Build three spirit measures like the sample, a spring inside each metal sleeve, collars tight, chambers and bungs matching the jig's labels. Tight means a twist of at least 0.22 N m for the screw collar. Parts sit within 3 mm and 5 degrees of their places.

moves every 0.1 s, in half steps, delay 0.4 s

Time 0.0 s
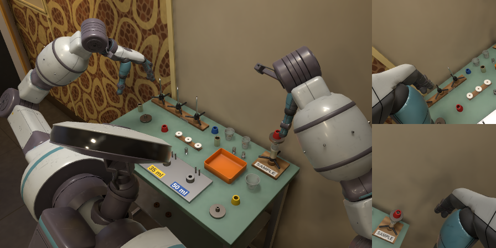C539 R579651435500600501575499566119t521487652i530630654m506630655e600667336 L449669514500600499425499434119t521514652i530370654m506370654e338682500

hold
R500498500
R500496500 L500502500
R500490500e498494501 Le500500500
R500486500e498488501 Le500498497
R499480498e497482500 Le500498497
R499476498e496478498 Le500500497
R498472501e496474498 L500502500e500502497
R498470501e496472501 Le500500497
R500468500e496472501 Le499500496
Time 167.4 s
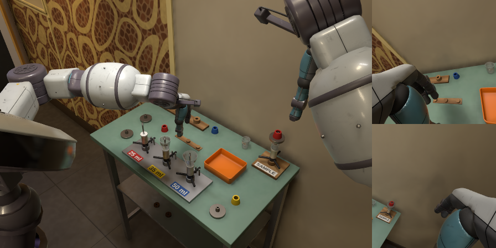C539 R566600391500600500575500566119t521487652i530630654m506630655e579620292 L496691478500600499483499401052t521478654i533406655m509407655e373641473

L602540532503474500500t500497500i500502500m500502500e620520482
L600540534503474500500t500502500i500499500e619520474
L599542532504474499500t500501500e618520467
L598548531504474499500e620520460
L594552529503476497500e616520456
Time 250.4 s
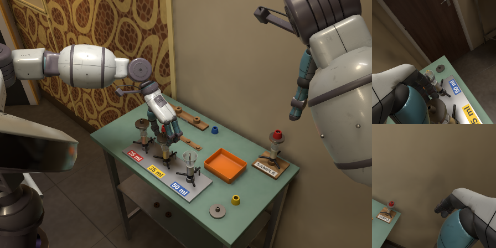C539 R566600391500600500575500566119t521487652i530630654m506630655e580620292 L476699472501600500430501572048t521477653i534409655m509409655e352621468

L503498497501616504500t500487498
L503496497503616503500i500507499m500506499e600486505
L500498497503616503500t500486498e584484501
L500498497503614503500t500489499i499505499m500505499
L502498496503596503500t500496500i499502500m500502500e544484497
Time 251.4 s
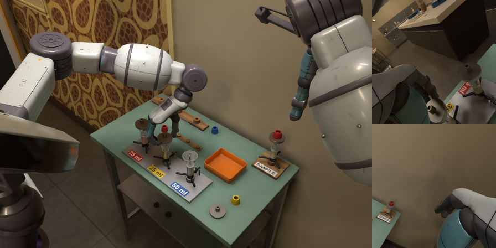C539 R566600391500600500575500566119t521487652i530630654m506630655e580620292 L477700472500600498591500542049t521478653i534408655m509409655e397617474

Lt500506500i500493500m500493500
Lm500493500
L500500500500488500500t500503500
L500502500500466500500e496504501
L500502503498436501500
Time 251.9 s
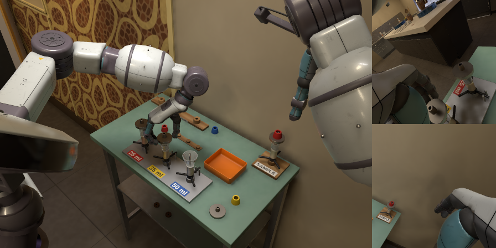C539 R566600391500600500575500566119t521487652i530630654m506630655e580620292 L476699472500600499595500531055t521481653i534405655m509405655e398616474

L500502503498408501500e467508501
L498500504499392498500
L498500504499386498500e428512500
L497502503499384498500
L498498501499384498500e397508492
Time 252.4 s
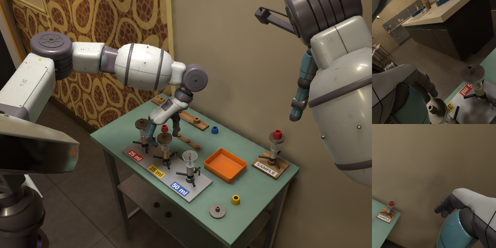C539 R566600391500600501575500566119t521487652i530630654m506630655e580620292 L477699472499600499581501558065t521485653i534400655m509399655e397617474

L498498501497384497500
L497498500499384496500e383504480
L496502498499386496500
L499498498499390496500
L499498498499400496500e399506469
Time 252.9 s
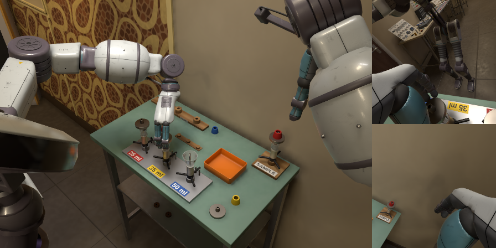C539 R566600391500600501575500566119t521487652i530630654m506630655e580620292 L477700472498600500496500600065t521485653i534400655m509399655e380620474

L500500497499412496500
L500498497500422497500
L500500497500428497500e445498478
L500498497502432496500
L499500498502436499500
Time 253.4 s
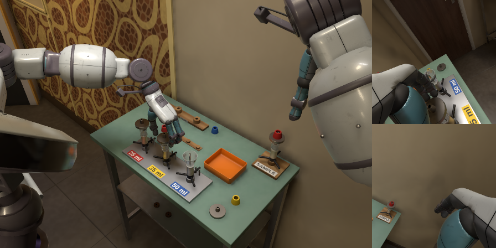C539 R566600391500600501575500566119t521487652i530630654m506630655e580620292 L476700472498600499417499556065t521485653i534400655m509399655e353621468

L500500497502436499500
L502500499502436499500e482516491
L502500499502434499500
L500500500502434499500
L500498500502432499500
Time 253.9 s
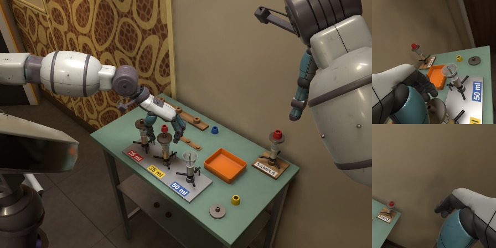C539 R566600391500600501575500566119t521487652i530630654m506630655e580620292 L476700472499600498400499498065t521485653i534400655m509399655e341621464

L500500500503426500500
L503498500503420500500
L503500500504414502500e568486529
L503500500503404503500
L503500500503396503500e621478537
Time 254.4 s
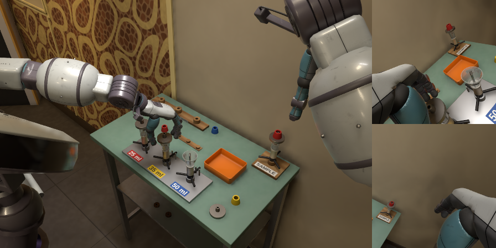C539 R566600391500600500575500566119t521487652i530630654m506630655e580620292 L476700472500600497417499444065t521485653i534400655m509399655e340623463

L502502499501390504500
L501500502501386504500e638486529
L500500500501384504500
L500500497502392506500e621494514
L500500497502412506500e596478506
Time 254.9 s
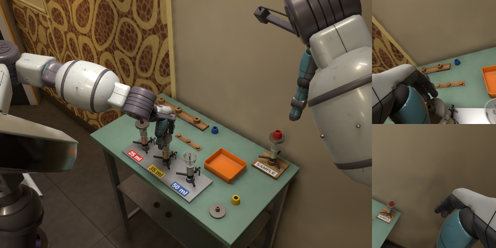C539 R566600391500600500575500566119t521487652i530630654m506630655e580620292 L477700472501600498485498401065t521485653i534400655m509399655e358620470

L502498499502436506500e571464501
L500496500501466504500
hold
hold
Lt500496500i500503500m500503500
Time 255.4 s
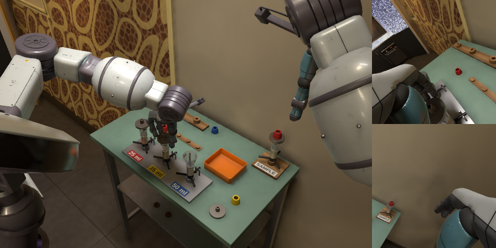C539 R566600391500600500575500566119t521487652i530630654m506630655e580620292 L476700472501600499567499426065t521485653i534400655m509399655e385618474

Lt500493500i500506500m500506500
Lt500490500i500509500m500509500
Lt500489500i500510500m500511500
Lt500491500i500506500m500505500
Lt500499499i500502499m500501499
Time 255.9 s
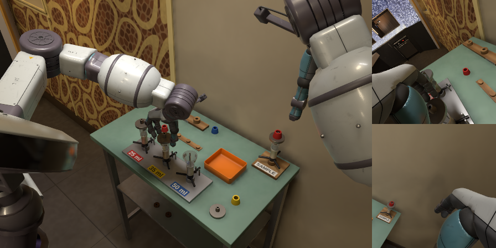C539 R566600391500600501575500566119t521487652i530630654m506630655e580620292 L476700472500600500574500432062t521483653i534401655m509401655e390615474

Lt501487498i499506499m499505498
Lt502476494i498512497m499511496
Lt503470493i498515497m499513496
Lm500513496
Lt502471493i499517497m500515496
hold
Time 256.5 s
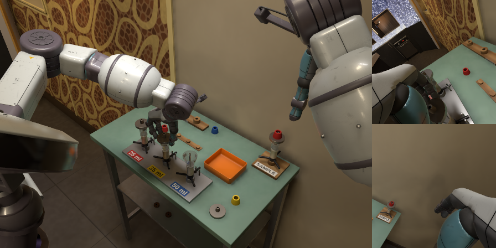C539 R566600391500600501575500566119t521487652i530630654m506630655e580620292 L476700472499600500573500432048t521477653i534408655m509409654e390615474

hold
L500500500500518500500
L500500500500542500500e467490498
L500500500499574498500
L500500500499598498500e410490491
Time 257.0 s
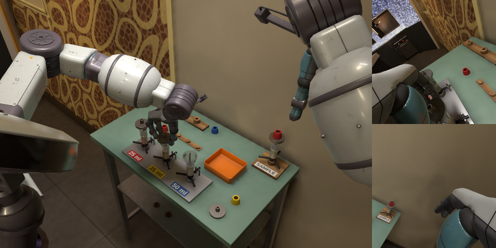C539 R566600391500600501575500566119t521487652i530630654m506630655e580620292 L476700472499600500573500432046t521476653i535409655m509410654e390615474

L497500500499614498500
L497498500500616497500
L497500500500610497500e366520473
L499498498499604496500
L502498499499596496500
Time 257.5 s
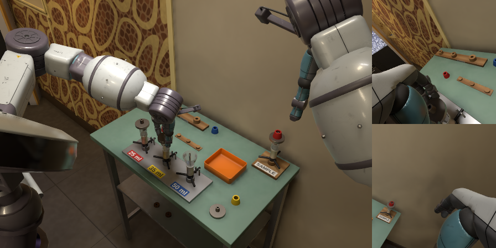C539 R566600391500600501575500566119t521487652i530630654m506630655e580620292 L477700472499600499527499404046t521476653i535409655m509410654e380614474

L500498500499586496500e409522469
L498498501499580496500
L498500501497576497500
L498500501497572497500
L498500501497570497500
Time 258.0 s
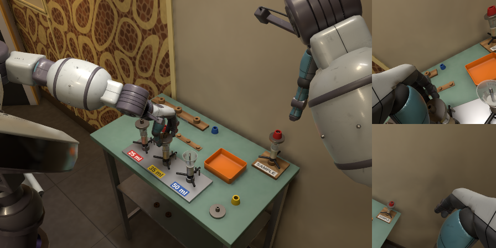C539 R566600391500600501575500566119t521487652i530630654m506630655e580620292 L477700471498600500440499420046t521476653i535409655m509410654e351618468

L498500501496566498500e489498496
L500500500497564500500
L501500502499564498500
L501500502499564498500
L500500503497566500500
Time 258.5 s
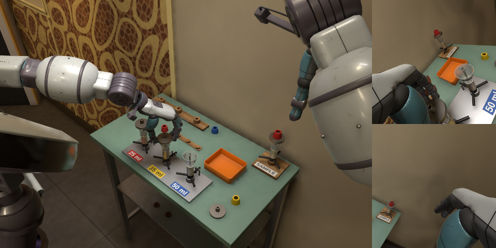C539 R566600391500600501575500566119t521487652i530630654m506630655e580620292 L477700471499600500404499471046t521476653i535409655m509410654e339621463

L500498503497570500500
L501498502498572501500
L503498500498574501500
L501498502498576501500e570496525
L501498502498576501500
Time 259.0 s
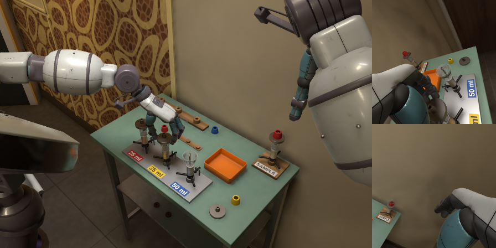C539 R566600391500600501575500566119t521487652i530630654m506630655e580620292 L476700472500600500404500527046t521476653i535409655m509410654e342621464

L501498502498576501500
L500500500500574503500t503470492i497516496m500513496e583496522
L503500500500576503500
L503498500500576503500e586488517
L503498500500576503500
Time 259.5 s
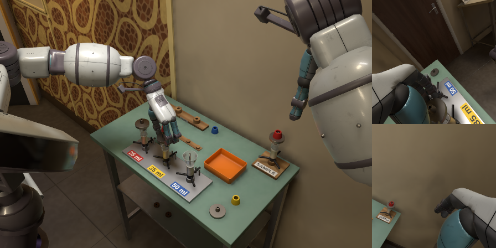C539 R566600391500600501575500566119t521487652i530630654m506630655e580620292 L476699472501600499440501580046t521476653i535409655m509410654e356621469

L503498500501574502500
L502498499501576502500e573492507
L500498497503576503500
L502498499503574503500e567486502
L502500499503570503500
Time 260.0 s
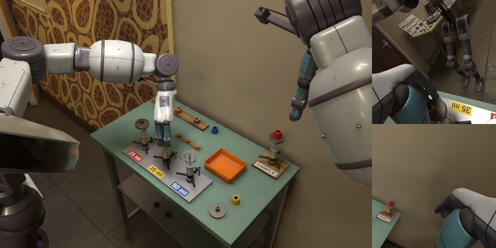C539 R566600391500600500575500566119t521487652i530630654m506630655e580620292 L476700472501600498501502600046t522476653i534409655m509410654e375620474

L502498499501568502500
L500500497501562502500e538490499
L502498499501556502500
L502498499501550502500
L500498497501548502500t501479496i498512498m500509498
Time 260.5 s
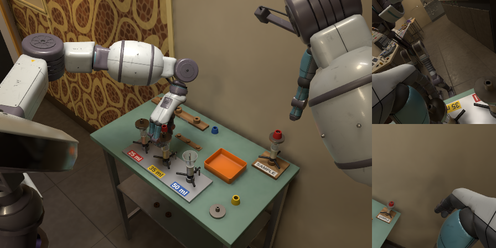C539 R566600391500600501575500566119t521487652i530630654m506630655e580620292 L476700472500600499560501580046t522476653i534409655m509410654e390618475

L500498497501544502500t500494499i499503499m500503499e514492499
L499498498501538502500t499500500i500499500m500499500
L500498500501522502500t499501500
Lm500499500
Lt499500500i500499500m500499500
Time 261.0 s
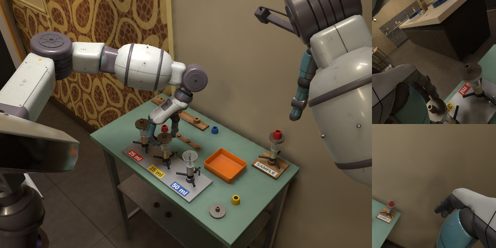C539 R566600391500600500575500566119t521487652i530630654m506630655e580620292 L476700472500600498589501545047t522476653i534409655m509410654e397617474

Lt499502500i500497500m500496500
Lt499506500i500493500m500492500
Lt499508500i500493500m500491500
L500500500500486500500t499505500i500496500m500495500
L500502500500464500500e490504500
L500502503500434500500t500499500
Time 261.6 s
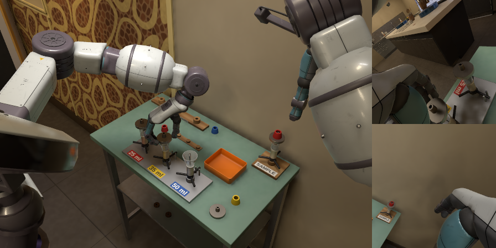C539 R566600391500600501575500566119t521487652i530630654m506630655e580620292 L476700472499600499595501533052t522479654i534406655m509407655e399616474

L500502503500406500500e463512502
L497502503499390498500e442510502
L497500503499384498500
L497498503499384498500e409512497
L496500501499384498500
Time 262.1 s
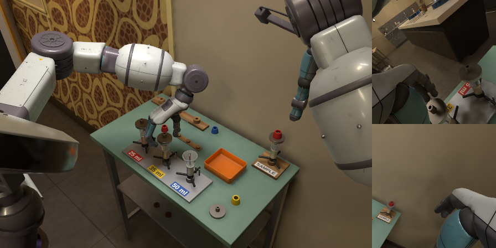C539 R566600391500600501575500566119t521487652i530630654m506630655e580620292 L477699472499600499584501554066t521485654i534400655m509399655e397617474

L498498501497384497500e384506485
L498498501499384496500
L499498498499388496500
L497502497499394496500e386506469
L499500498499402496500
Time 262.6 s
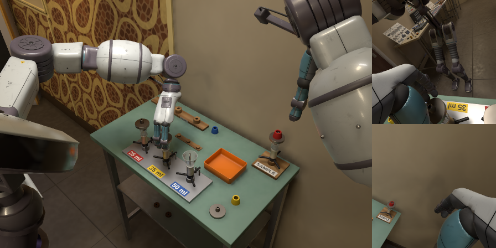C539 R566600391500600500575500566119t521487652i530630654m506630655e580620292 L477700472498600500502500600065t521484654i534400655m509399655e379620474

L499500498499414496500
L499500496500422497500
L500500497500428497500e445498478
L500500497502434499500
L499500498502444499500
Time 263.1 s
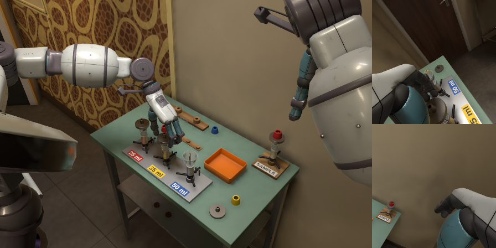C539 R566600391500600501575500566119t521487652i530630654m506630655e580620292 L477700472498600499420499560065t521484654i534400655m509399655e352620468

L500500497503466497500
L500500500502486496500
hold
L500500500500500500500
hold
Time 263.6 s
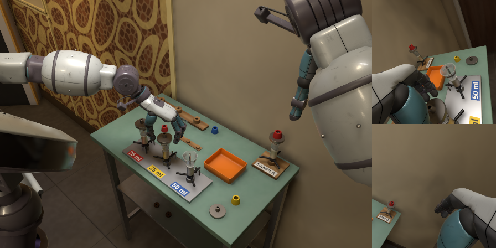C539 R566600391500600501575500566119t521487652i530630654m506630655e580620292 L477700472499600498400499504065t521484654i534400655m509399655e341621464

hold
hold
hold
L500498500500500503500t500497500i499504500m500504500
Lt500493500i499507500m500507500
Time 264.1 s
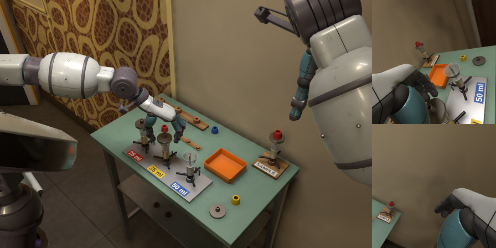C539 R566600391500600500575500566119t521487652i530630654m506630655e580620292 L477700472500600499400500497065t521484654i534400655m509399655e340621463

Lt500490500i500510500m500510500
Lt500489500i500511500m500511500
Lt500497499i500502499m500501499
Lt501486497i499505499m500504498
Lt502475494i499510497m500509496
L500500500t502472493i499513497m500512496
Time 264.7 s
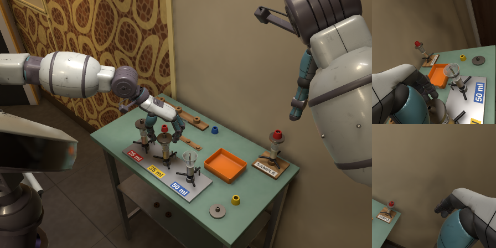C539 R566600391500600501575500566119t521487652i530630654m506630655e580620292 L477699472499600499400499498052t521478654i533406655m509406655e340621463

Lt502472493i498516497m500515496
hold
Li498516497
hold
hold
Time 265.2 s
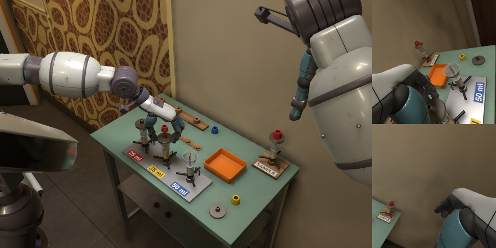C539 R566600391500600501575500566119t521487652i530630654m506630655e580620292 L476700472499600499400499498047t522475653i534408654m509408654e340621463

L500500500500520500500
L500498500500540500500
L500498500500548500500
L500500500499546498500e525494511
L500498500499546498500
L500498500498546501500
L500500500498546501500t497471493m500512497
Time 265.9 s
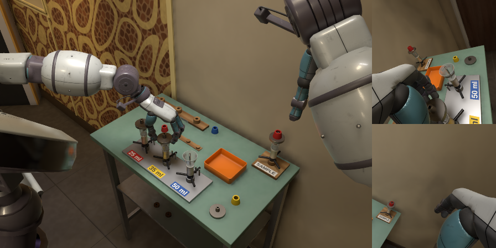C539 R566600391500600501575500566119t521487652i530630654m506630655e580620292 L476700472499600499401499515047t524475653i534408654m509409654e342621464

L501500502498546501500
L500500500500546500500
L502500499500546500500t495472493e540494514
L500500500500492500500t492472493
hold
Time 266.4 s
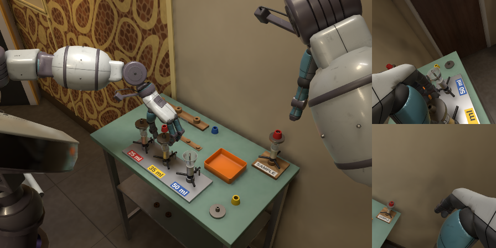C539 R566600391500600501575500566119t521487652i530630654m506630655e580620292 L476700472499600499414500551046t526475653i534408654m508410654e348620467

Lt490472493m501509497
hold
hold
Lt497480496i499511499m501508498
Lt499494499i500503499m500502499
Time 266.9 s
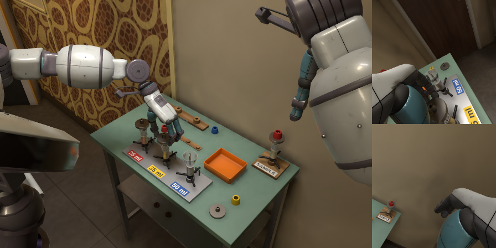C539 R566600391500600500575500566119t521487652i530630654m506630655e580620292 L476700472499600499418500557046t524475653i534408654m508410654e351620468

Lt500501500i500499500m500499500
hold
Lt499500500i500499500m500499500
Lt499500500m500499500
Lt499503500i500497500m500496500
Lt498507500i499493500m501492500
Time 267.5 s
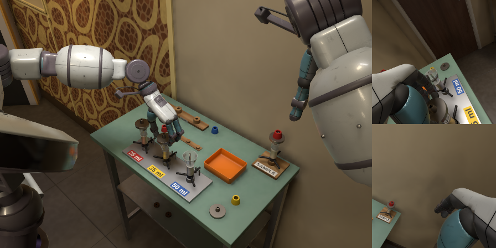C539 R566600391500600501575500566119t521487652i530630654m506630655e580620292 L476700472500600499418500557049t524477653i534407654m507409654e351621468

Lt498508500m501491500
Lt498505500m501495500
Lt499501500i500499500
Li500501500
hold
hold
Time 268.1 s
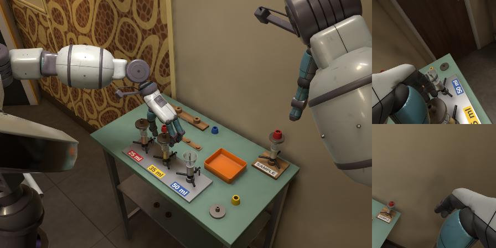C539 R566600391500600501575500566119t521487652i530630654m506630655e580620292 L476700472499600499418500558064t522484653i534400655m508400654e351621468

L502474496500498500500
L507448489500494500500
L521430475500482500500
L532436460500472500500
L542456450500466500500
L545478447500464500500t500498500i500502500m501501500e510478502
L545498447500462500500t500499500i500501500e517476504
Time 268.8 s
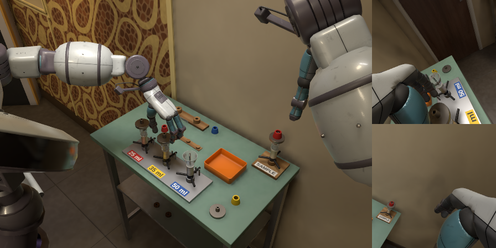C539 R566600391500600500575500566119t521487652i530630654m506630655e580620292 L477693471499600499417500555064t522484653i533400655m509400654e350620467

L545506447502462499500t500493500i500503500m500503500e521478503
L543516446500462497500t499499500i500501500m500501500e529482507
L543522446500462497500t499496500i500504500m500504500e539480509
L545524447502462499500t500495500i500507500m500507500
L545530447500462500500t500491500i500510500m500510500
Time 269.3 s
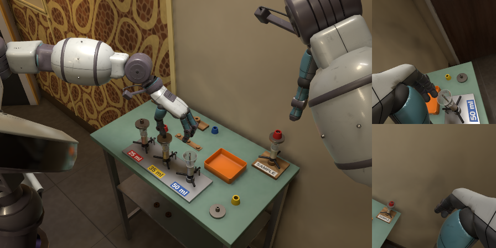C539 R566600391500600500575500566119t521487652i530630654m506630655e580620292 L488686458499600499404499527063t522483654i533401655m509400654e352614467

L545536447500462500500t500489500i500511500m500511500
L545538447502462499500t500489500i500511500m500511500
L545538447502462499500t500498499i500502500m500501500e581504516
L545540447502462499500t501489497i499506498m500506498e594506513
L546544446502462499500t500499500i500502500m500502500e600516514
